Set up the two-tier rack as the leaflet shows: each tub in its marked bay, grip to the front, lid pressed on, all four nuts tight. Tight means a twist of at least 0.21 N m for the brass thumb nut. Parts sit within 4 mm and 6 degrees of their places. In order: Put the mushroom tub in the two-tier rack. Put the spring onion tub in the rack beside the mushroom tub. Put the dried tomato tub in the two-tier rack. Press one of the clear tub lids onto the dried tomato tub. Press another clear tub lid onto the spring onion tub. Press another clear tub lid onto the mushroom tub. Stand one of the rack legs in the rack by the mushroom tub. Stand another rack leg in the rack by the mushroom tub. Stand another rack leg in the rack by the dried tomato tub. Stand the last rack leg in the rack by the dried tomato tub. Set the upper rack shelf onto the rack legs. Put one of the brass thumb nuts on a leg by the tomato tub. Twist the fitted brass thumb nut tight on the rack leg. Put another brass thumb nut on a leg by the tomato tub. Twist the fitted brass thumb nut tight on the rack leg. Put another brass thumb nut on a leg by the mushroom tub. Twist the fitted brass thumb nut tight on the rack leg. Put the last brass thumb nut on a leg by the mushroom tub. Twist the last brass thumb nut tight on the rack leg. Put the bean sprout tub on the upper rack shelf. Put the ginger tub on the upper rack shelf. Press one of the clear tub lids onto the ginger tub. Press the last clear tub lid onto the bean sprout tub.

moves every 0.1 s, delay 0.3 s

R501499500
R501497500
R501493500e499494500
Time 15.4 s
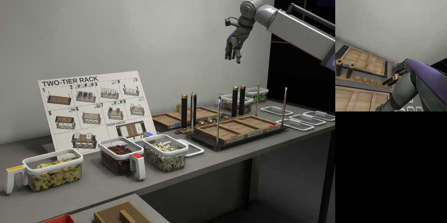C516 R569538592500600500479500598093t515490622i521603619m504605623r487605619l472601598e597498552

R502487499e500488499
R502481499e500482499
R501475500e499476500
R501471500e499473501
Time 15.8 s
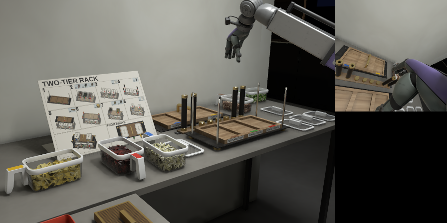C516 R569536592500600500479500598093t515490622i521603619m504605623r487605619l472601598e597497553

R501474500e499475500
R501475499e499477500
R501478499e499479500
R501478500e499479500
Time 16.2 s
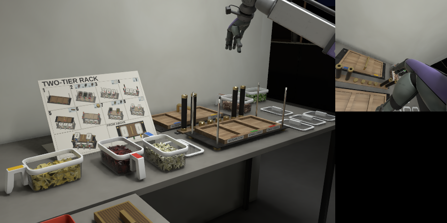C516 R569524592500600500479500598093t515490622i521603619m504605623r487605619l472601598e597485553

R501476500e499477500
R502476500e500477500
R502477499e500478500
R501477500e499478500
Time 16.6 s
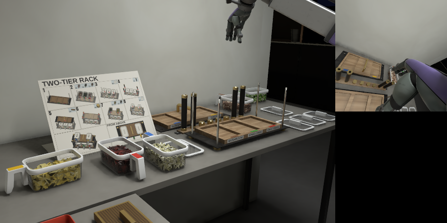C516 R569515592500600500479500598093t515490622i521603619m504605623r487605619l472601598e597476553

R501476500e499477500
R501477500e499478500
R502478499e500479500
R502477499e500478499
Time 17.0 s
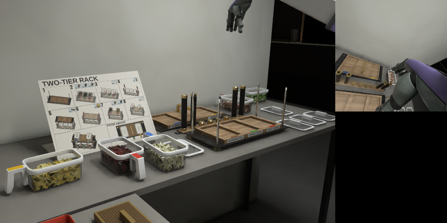C516 R569505592500600500479500598093t515490622i521603619m504605623r487605619l472601598e597466553

R501479500e499480500
R501485500e499485500
R501492500
hold
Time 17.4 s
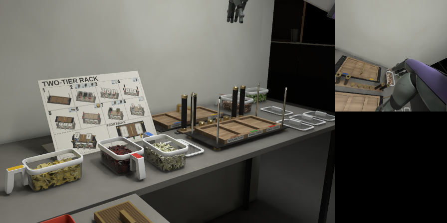C516 R569496592500600500479500598093t515490622i521603619m504605623r487605619l472601598e597457552

hold
hold
hold
hold
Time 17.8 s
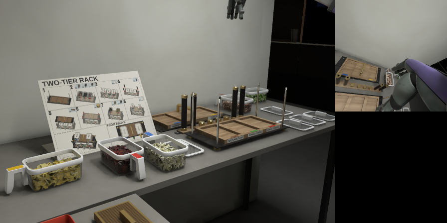C516 R569495592500600500479500598093t515490622i521603619m504605623r487605619l472601598e597456553

Rt500499500i500502499
Rt500492499i500509496m500505498r500502499
Rt500483494i500518490m500515492r500510495l499505497
Rt500477487i500521485m500522485r500517489l499511492
Rt502480484i500518484m500522482r500522484l498518484
Rt500488488i500511489m500513488r500518485l498517483
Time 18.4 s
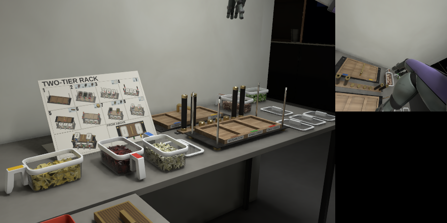C516 R569495592500600500479500598093t515483621i521612616m504610621r487608618l471602598e597455553

Ri500505493m500507493
Rr500505495
Rm500501499l499503496
R503503501500501500500t500502501i500495505m500495504r500494505l501496505
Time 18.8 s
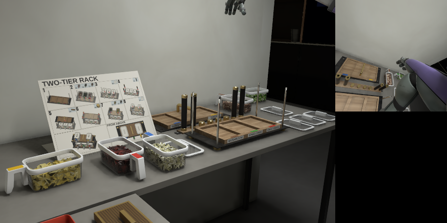C516 R569495592500600500479500598093t515463606i521630600m504631604r487631601l469621580e597455553

R506511505500504500500t500506504i500491509m500491508r500490508l502493509
R509522509500507500500t500509507i500489510m500489510r500488510l503491511
R512531513500510500500t500511509i500489509m500488509r500489509l502492508
R514536515500511500500t500511508i500494504m500495504r500496503l501497503
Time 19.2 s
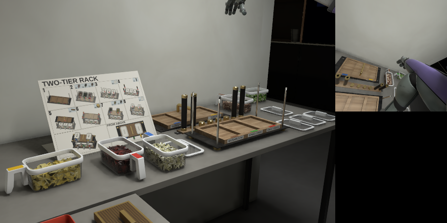C516 R570497593500600500482500598093t515465606i521626603m504628607r487627604l469620583e597457553

R514536516501512500500t500506504i500495503m500495503r500496503l500497502
R512532514501511500500l500499501
R510524510500508500500
R507515506500505500500t500501500m500499501
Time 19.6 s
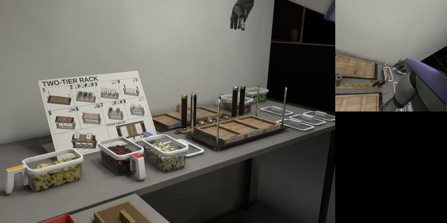C516 R575512599500600500497500600093t515477616i521616611m504618615r487618611l471613590e598470557

hold
R502500500t500509504i500495503m500496502
Rt500501500i500501500m500499500
Ri500501500m500501500
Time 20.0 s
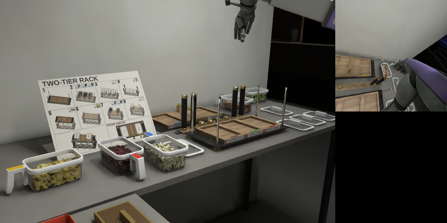C516 R577519602500600500505500600093t515478616i521614612m504616616r487617613l471612591e599476559

Rm500502499
hold
hold
R502498499
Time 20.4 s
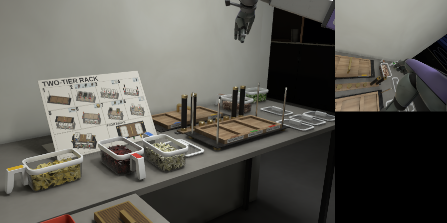C516 R577519602500600500505500600093t515480617i521614613m504616616r487617613l471612591e599476559

hold
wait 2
B503500500
B511499500
B523499500
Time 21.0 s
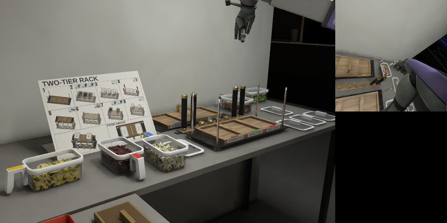C516 R577519602500600500505500600093t515480616i521614613m504616616r487617613l471612591e599476559

B535498500
B544498501
B550497501
B554497501
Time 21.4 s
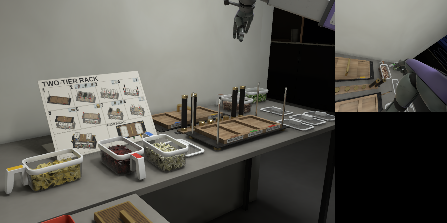C516 R576518610500600500505500600093t515480616i521614613m504616616r487616613l471612591e597476568

R502499501 B554497500
B551497500
B546498501
B537498500
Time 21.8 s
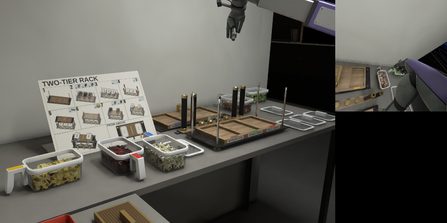C516 R572519634500600500505500600093t515480616i521614613m504616616r487616613l471612591e594476591

B527499500
B515499500
hold
hold
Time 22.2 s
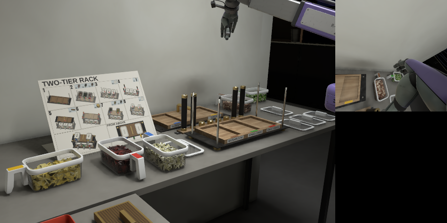C516 R570519650500600500505500600093t515480616i521614613m504616616r487616613l471612591e591476607

hold
hold
R504508504500503500500
R508517507500506500500
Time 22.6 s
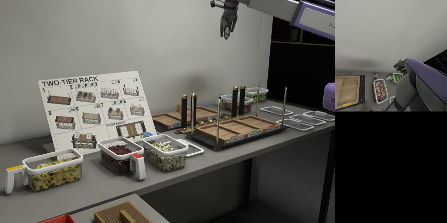C516 R569518651500600500505500600093t515480616i521614613m504616616r487616613l471612591e591476608

R511529512500509500500
R514536515500511500500
R515542518500513500500
R516544519500514500500
